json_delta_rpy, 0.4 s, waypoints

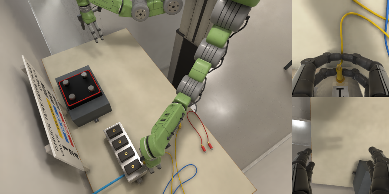R 376 -415 187, 0 0 -100, 0 100 0, 126, tips 18 -74 147, 18 74 147, -18 74 147, -18 -74 147. L 573 340 35, 0 0 -100, 24 97 0, 0, tips 18 9 131, 18 -5 131, -18 -14 130, -18 10 129. Base. Camera 700 440 895, -34 -38 -86, -76 65 1

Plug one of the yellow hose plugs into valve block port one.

{"right": {"position": {"x": 1.2, "y": 0.0, "z": -0.5}}, "left": {"position": {"x": 6.9, "y": 0.1, "z": 2.4}, "rotation": {"roll": 0.1, "pitch": 0.0, "yaw": 0.0}, "thumb": {"thumb_x": 0.0, "thumb_y": -10.6, "thumb_z": -7.3}, "index": {"index_x": 0.0, "index_y": 16.3, "index_z": -11.8}, "middle": {"middle_x": 0.0, "middle_y": 16.1, "middle_z": -8.9}, "ring": {"ring_x": 0.0, "ring_y": -13.4, "ring_z": -7.7}}, "base": {"forward": 0.1, "left": -0.1, "turn_left": 0.0}}
